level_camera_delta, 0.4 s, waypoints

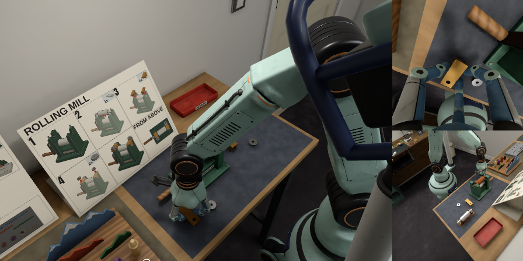R -20 776 421, 0 100 0, 71 0 70, 26, tips 0 -25 147, 12 13 144, -15 13 144. Base. Camera 820, 0 73 69, 100 0 0

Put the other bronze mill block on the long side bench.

R500513500500500500485t500513495i496490496m505493497 B500500500
